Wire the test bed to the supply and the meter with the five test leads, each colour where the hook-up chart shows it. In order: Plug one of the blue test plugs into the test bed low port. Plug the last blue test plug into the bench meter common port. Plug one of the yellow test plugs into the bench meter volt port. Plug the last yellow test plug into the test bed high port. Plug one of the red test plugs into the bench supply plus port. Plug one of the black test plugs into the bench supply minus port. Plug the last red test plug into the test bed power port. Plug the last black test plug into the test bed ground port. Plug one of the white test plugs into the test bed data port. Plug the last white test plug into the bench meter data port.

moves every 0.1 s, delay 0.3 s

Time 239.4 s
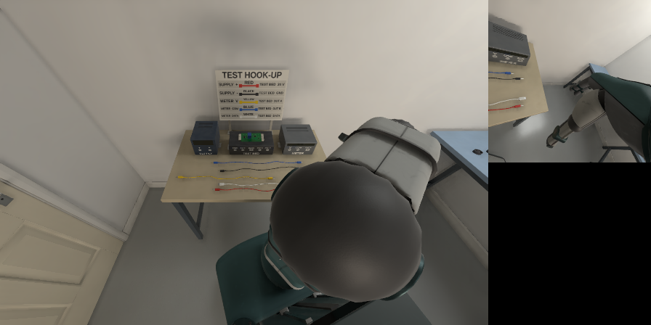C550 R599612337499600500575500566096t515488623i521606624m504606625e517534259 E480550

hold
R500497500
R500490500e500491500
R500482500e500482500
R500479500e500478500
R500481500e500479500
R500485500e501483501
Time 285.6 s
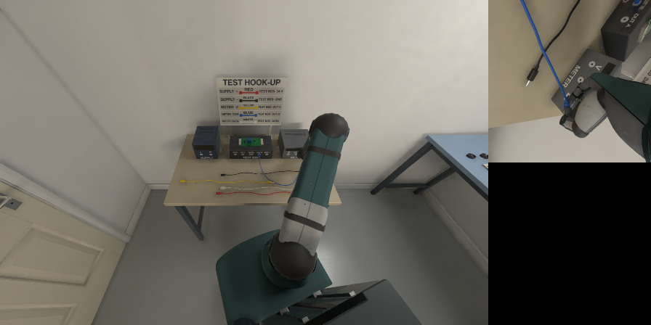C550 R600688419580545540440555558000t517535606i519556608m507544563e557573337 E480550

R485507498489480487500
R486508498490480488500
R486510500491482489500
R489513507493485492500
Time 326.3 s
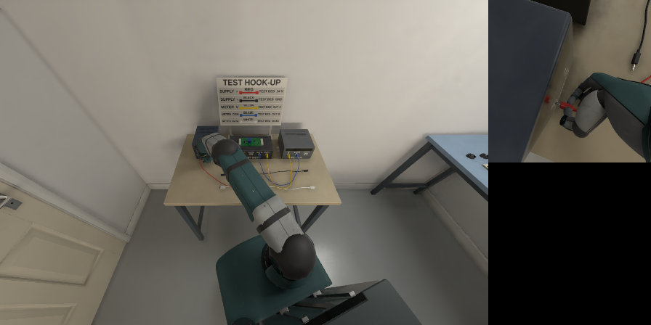C550 R427700426430557543560579492001t517534606i519556608m507546562e484599340 E480550

R499499507t502512495i499488492
R499500509t503514493i503486491
R499500511t503516492i503485490
R499500512500500500500i503485489
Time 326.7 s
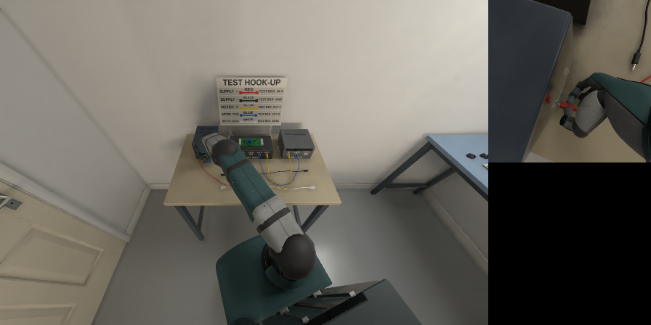C550 R427700427430557544560579492001t517534606i518556608m507546562e484601341 E480550

R499500511t504515492
R499500509
hold
hold
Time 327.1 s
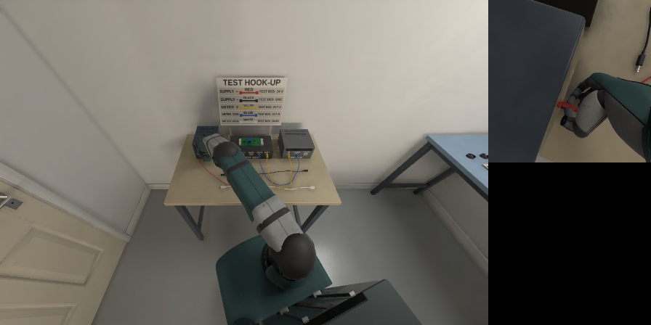C550 R427700430431558543561579492001t515535606i519556608m507546562e484604342 E480550

hold
R499500501
R499500498t504512494i502488493
R499500497t501504498i500496498
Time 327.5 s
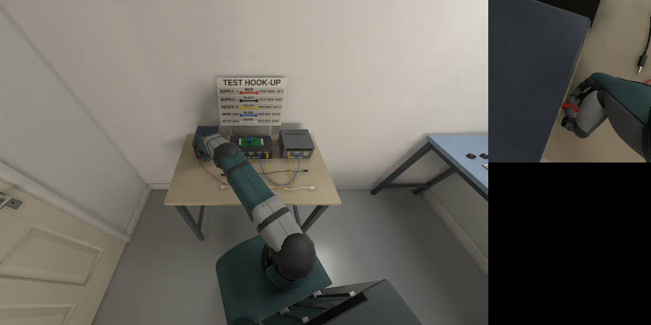C550 R427700431431558543561579492001t514535606i519556608m507546562e485605342 E480550

Rt500499500i500501500
Rt499497500i500503499
R499501499t499494500i500505499
Rt501492500i499511499m500499505
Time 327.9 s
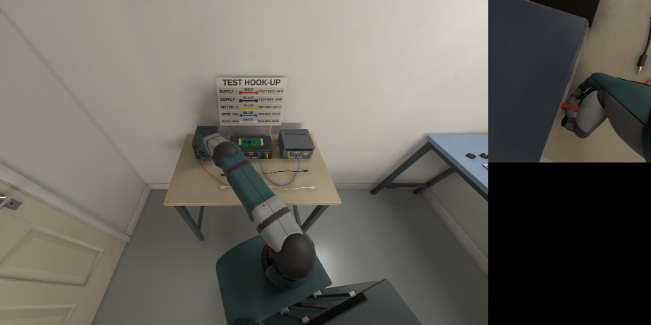C550 R427700429431557544560579492001t515535606i518556609m507546562e484603341 E480550

Rt502495500i499508500m500499506
Rt503499500i499504500m500500506
R502498500m500500506
R508493496500501500500m499499505
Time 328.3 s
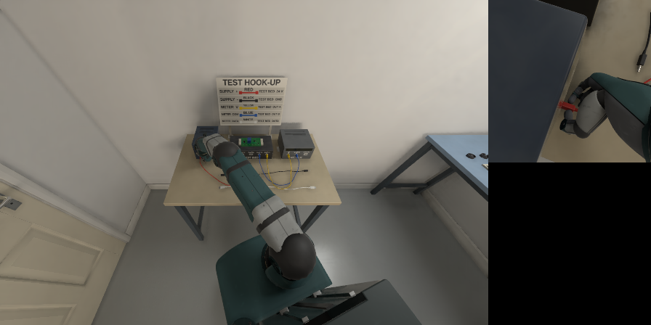C550 R426700429431557543561579492012t514527606i518565607m507545565e484603341 E480550

R514487491m499499504
R516480483
R515476478500499499500m500500501
R516478475503492498500
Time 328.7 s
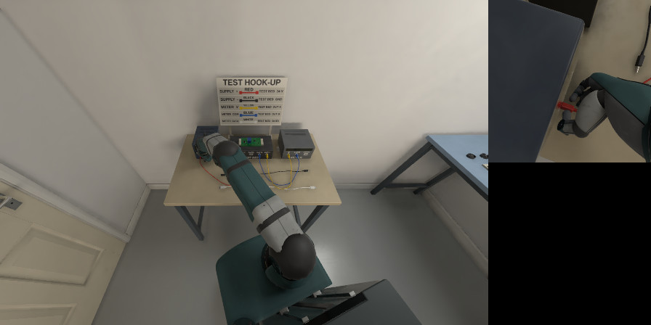C550 R428699428431557544560579492013t517527606i517566607m506544572e485600341 E480550

R518483476506483495500
R520490483508478493500
R521496490509477492500
R520499492510477492500
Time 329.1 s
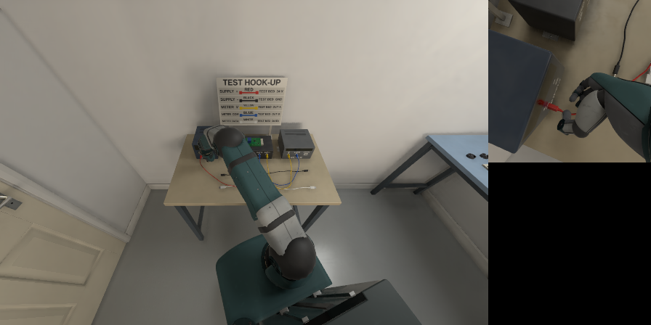C550 R435690419429557542562579497012t517528606i517566607m506544574e489583336 E480550

R520499491511477491500
R521498491511476490500
R521498492511477490500
R521501493511478489500
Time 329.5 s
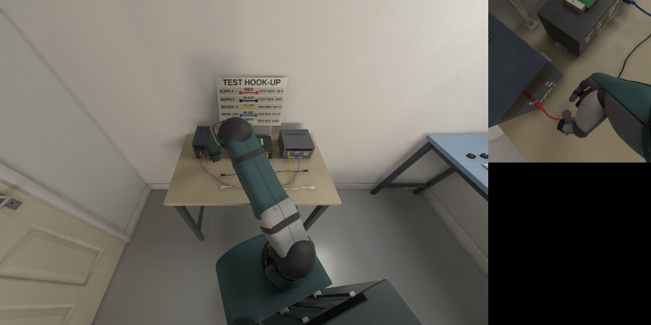C550 R444687412424561523565568534012t517528606i517566607m506544574e495572334 E480550

R520504492510478489500
R519509491510478488500
R518512490511478488500
R519514491511478487500
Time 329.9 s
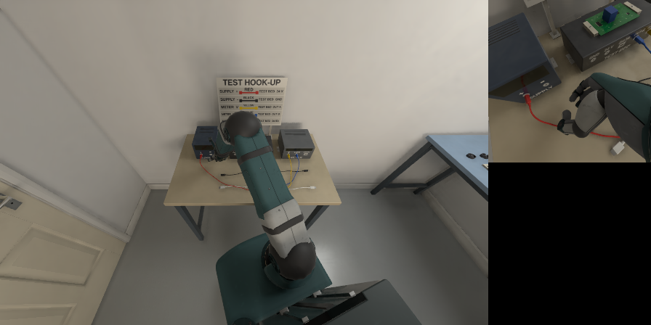C550 R454688408430570508557550565012t517528606i517566607m506544574e500568333 E480550

R519515491511479487500
R518516491511479487500
R518516492511479486500
R517515492510481486500
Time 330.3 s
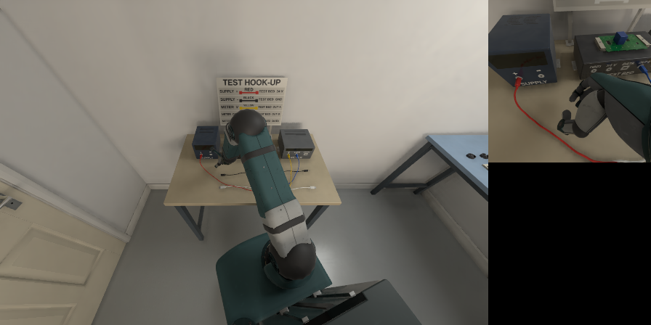C550 R461693404441581500541530586012t517528606i517566607m506544574e502569334 E480550

R515513492509483487500
R511510494507487490500
R508507496505491493500
hold
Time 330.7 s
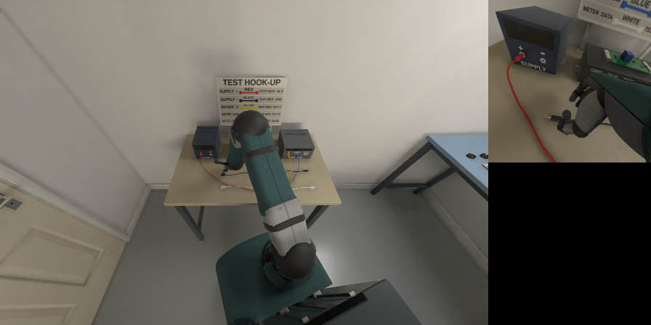C550 R470700400460591498516509598012t517528606i517566607m506544574e503571337 E480550

R501501500501499499500
R500500500
hold
hold
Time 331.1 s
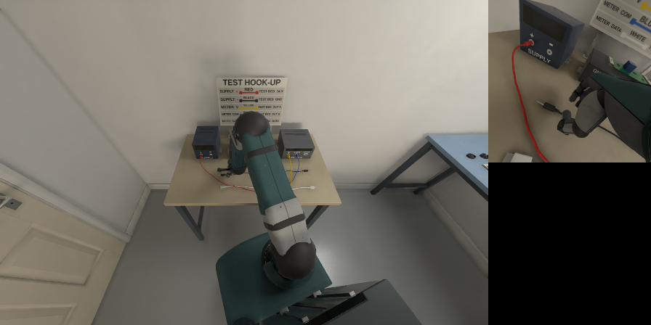C550 R474703399470595501502500600012t517528606i517566607m506544574e504572338 E480550

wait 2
R490505499500498500500
R480511498500495499500
R481514498500495499500
R487514498
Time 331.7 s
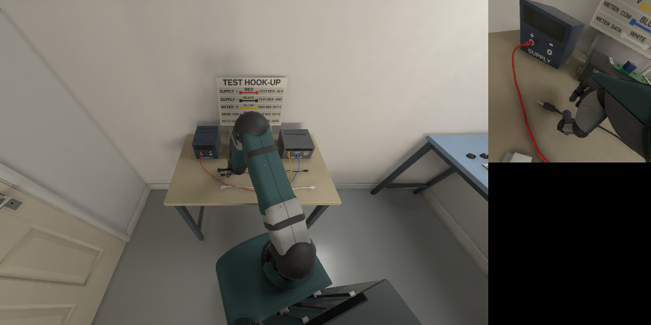C550 R473703399470595501502500600012t517528606i517566607m506544574e503573338 E480550

R494512499500499500500
R497511499
hold
R499502500
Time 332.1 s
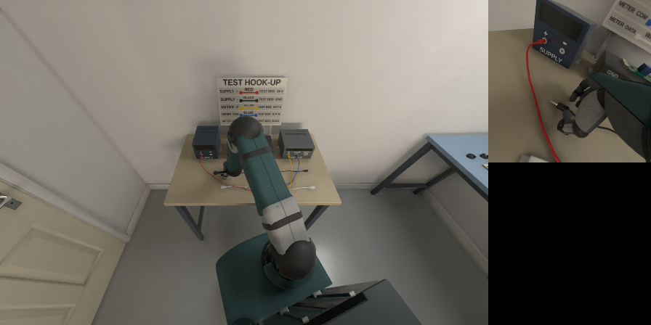C550 R467709398471596499496500600012t517528606i517566607m506544574e499579340 E480550

hold
Rt501505500i501495500
hold
Ri500495500
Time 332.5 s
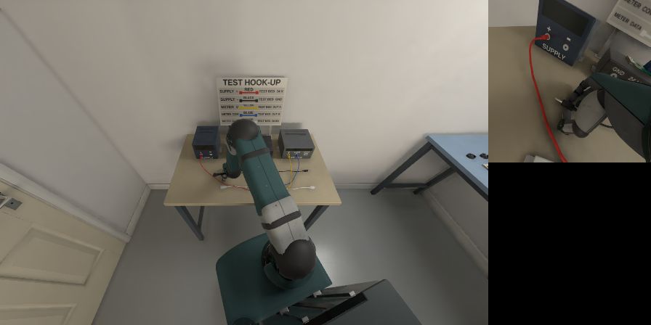C550 R466712398471596499496500600012t517528606i517566607m506544574e499580340 E480550

Ri500495500
Rt500501500i500495500
Rt500502500i501495500
Rt500503500i501495500
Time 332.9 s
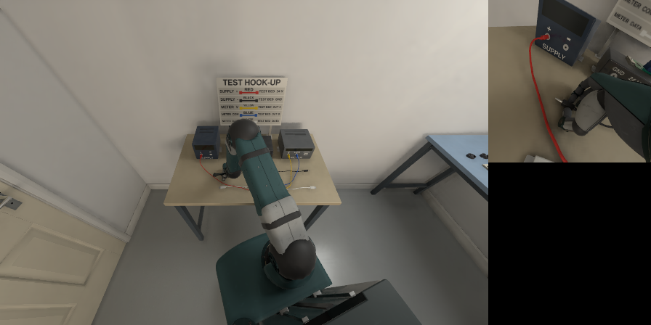C550 R466712398471596499496500600004t518533606i518561608m506544574e499580340 E480550

Rt500501500i500499500
Rt501504498i501495497m500500499
Rt501510494i502490493m500500497
Rt502514492i503486491
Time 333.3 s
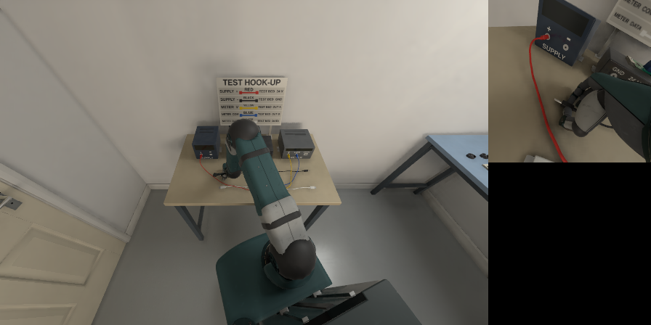C550 R466712398471596499496500600001t518534607i519557608m506544574e499580340 E480550

Rm500500497
Rt501515492i503485491m500500497
Rm500500497
Rm500500497
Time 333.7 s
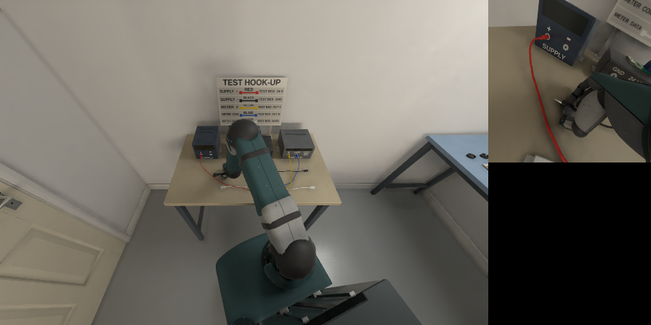C550 R466712398471596499496500600000t518535606i519556608m506544571e499580340 E480550

hold
Rm500500497
R500493500
R500480501m500500497
R499470502498504502500
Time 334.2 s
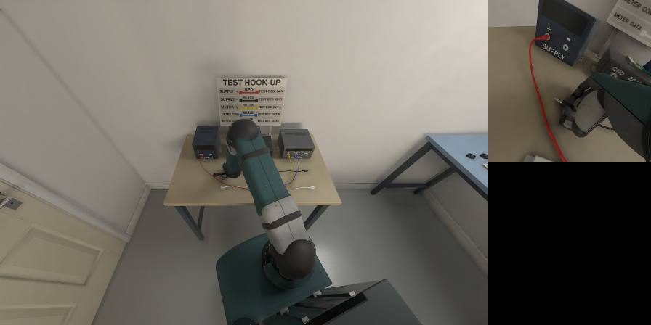C550 R466712398471596499496500600000t518535606i518556608m506544567e499580340 E480550

R496466503494509506500
R492470506490514509500m500501499
R490479509488519511500
R489486510487521512500
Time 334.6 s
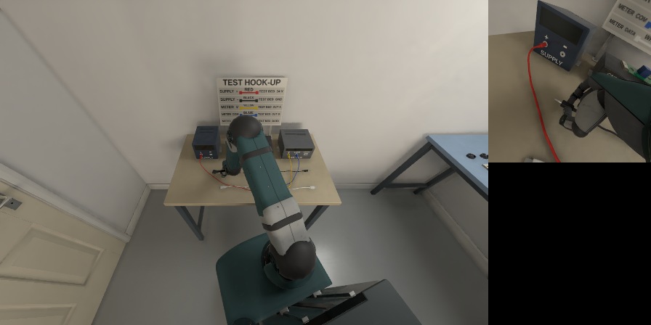C550 R466704398470595498498501600000t518535606i518556608m506544564e500574338 E480550

R490487509487522511500
R490486508487522511500
R490486509488523510500
R489490509488523510500
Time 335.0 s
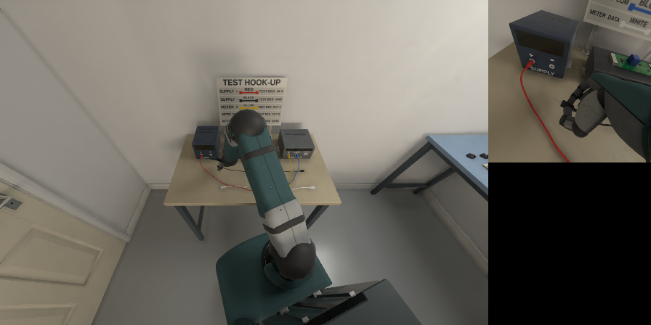C550 R461694401454588493523519595001t518535606i518556608m506545563e501568334 E480550

R488495509488523509500
R487500508488524508500
R487504508488524508500
R488508508489524507500
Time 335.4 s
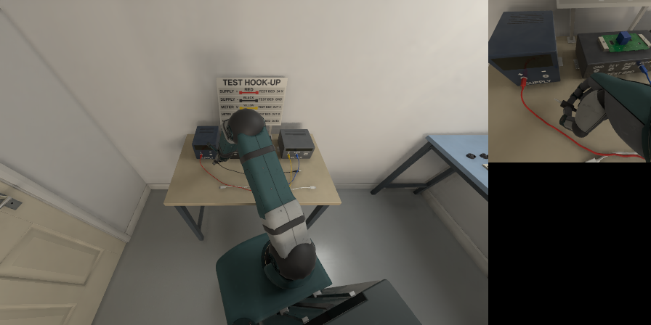C550 R456688405438578496548542577001t518535606i518556608m506545563e500567333 E480550

R488509508489525506500
R487509508489525506500
R486510509490525505500
R488512512491522504500
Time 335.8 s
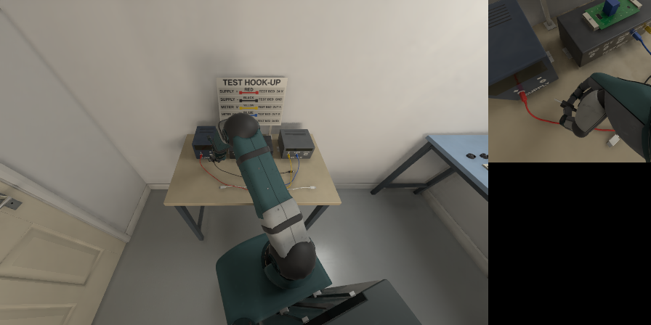C550 R450689409430571507565560547001t518535606i518556608m506545563e497572334 E480550

R490516517493518502500
R493517520495512501500
R497515518
R500509512
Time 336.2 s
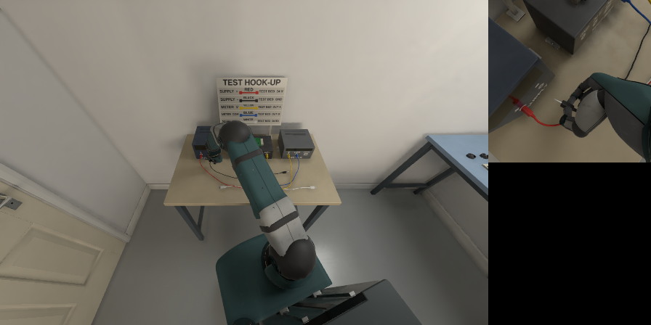C550 R444695415430568524571570508001t518535606i518556608m506545563e491584339 E480550

R500503505
hold
R500500500
hold
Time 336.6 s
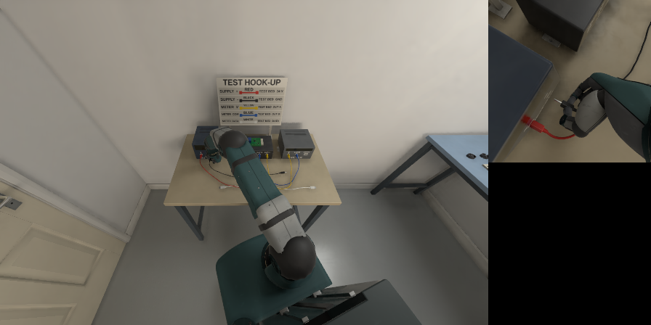C550 R442700421432568526571570500001t518535606i518556608m506545563e491592341 E480550

hold
R501500502499501500500
R501500504498503500500
R501501505498504500500
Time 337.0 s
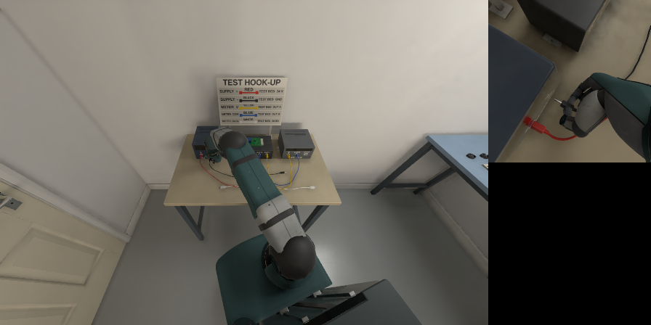C550 R442700422432568527571571501001t518535606i518556608m506545563e490592341 E480550

R501501505498504500500
R501500506
R501500506
R501500506
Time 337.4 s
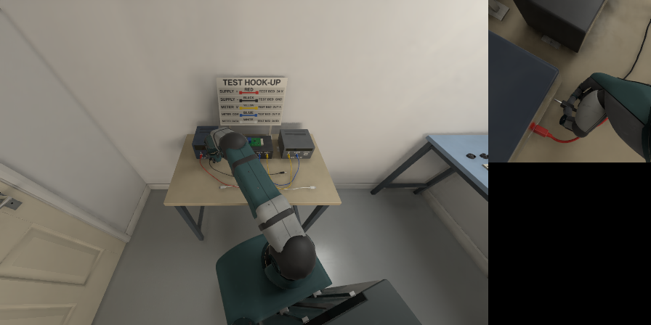C550 R443701424433569528571570495001t518535606i518556608m506545563e490595342 E480550

R501500506
R501500505500500500500
hold
R500499503500500500500
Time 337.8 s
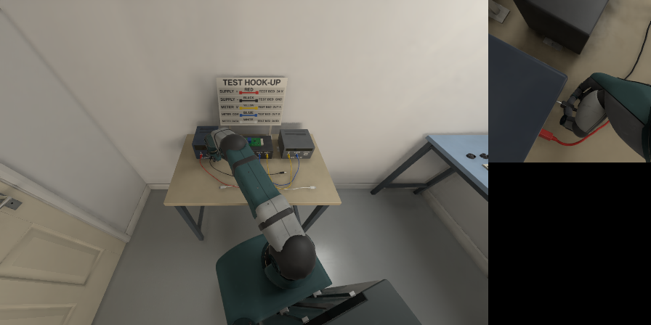C550 R443701426434569528571570494001t517535606i518556609m506545563e491596343 E480550

hold
hold
R501500504
R501499508
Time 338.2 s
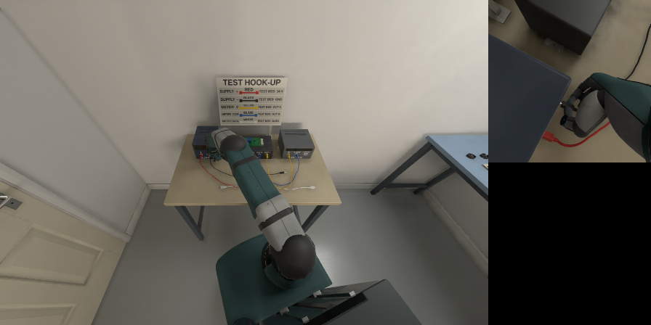C550 R443701427434570528571570494001t517535606i518556609m506545563e491598344 E480550

R500499510
R500500512
R500500511
R500500510500500500500t507515492i504485489
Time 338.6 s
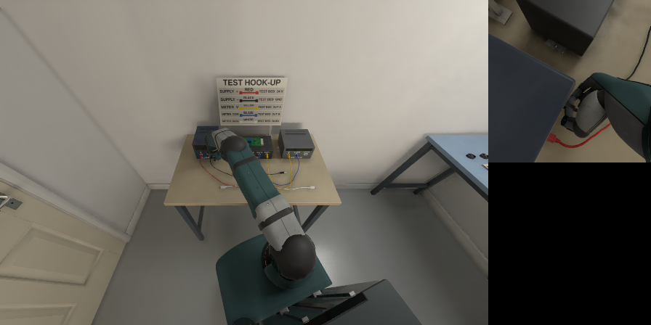C550 R443701428434570528571570494001t515535606i518556609m506545563e491599344 E480550

hold
hold
hold
hold
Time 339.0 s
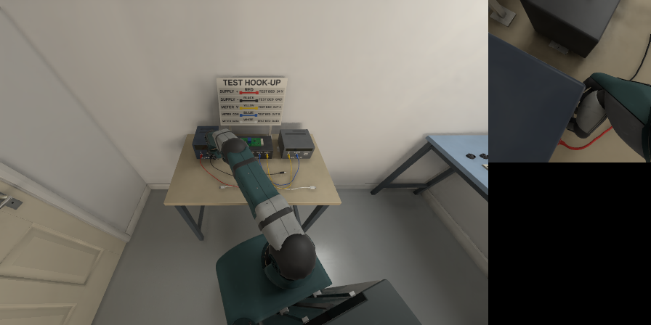C550 R443701431434570528572570494001t514535606i518556608m506545563e491602345 E480550

hold
Rt504508496i502492495
R501500502t500501500i500499500
Rt500498500i500502500
R500500500t500495501i499505500
R500500492t500495500i499505500
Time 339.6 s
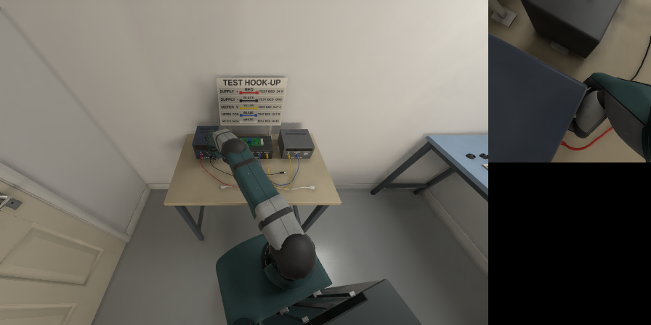C550 R443701431434570528572570494001t515534606i519556608m506545563e491603345 E480550

R499499485
R497499481t501500500i499503500m500499503
R497500482t503502500i500502500m500499506
R499500490500500500500m500500506
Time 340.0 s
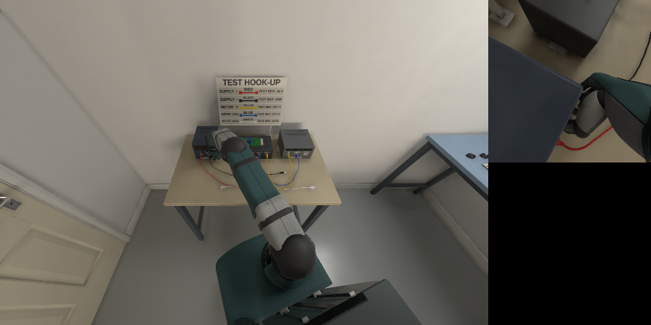C550 R443701428434570528571570494008t514529607i518561608m506545563e491600344 E480550

Rm500500506
Ri500500499m500500506
hold
Rt501500500
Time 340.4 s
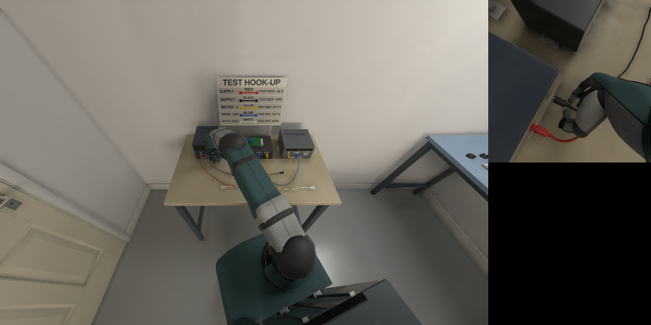C550 R442700423434569528571570494008t516531607i518563608m506544569e490594342 E480550

hold
Rt501505499i501495500
hold
Rt500504500
Ri500495500
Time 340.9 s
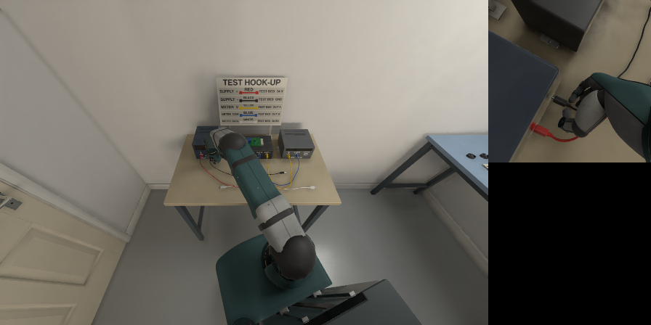C550 R442700423434570528571570494007t518531607i518563607m506544574e490594342 E480550

Rt500501500
Rt500502500i500495500
Rt500500499i500501500
Rt500504497i501495497m500500499
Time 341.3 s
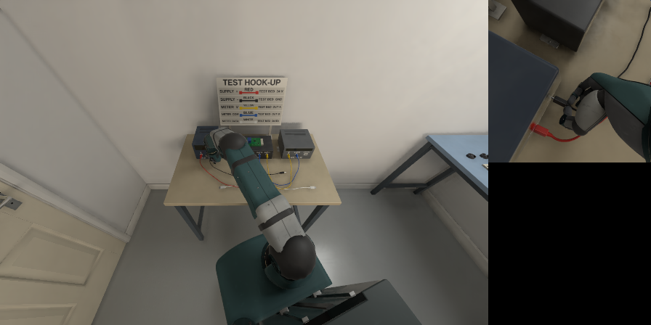C550 R442700423434570528571570494000t518536607i519557608m506544574e490594342 E480550

Rt501510494i502490494m500500497
Rt502514492i503486491
Rt502515491i503486491m500500497
R500500502i503487492m500500497
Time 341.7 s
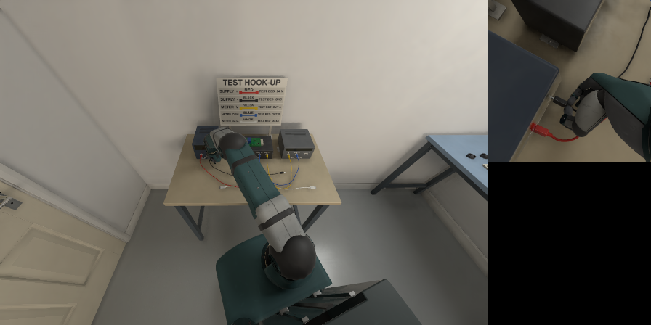C550 R442700423434570528571570494000t518536606i519555607m506544573e490594342 E480550

R500500505m500500497
R500500507t502514492i503486492m500500497
R500500509m500500497
R500500510
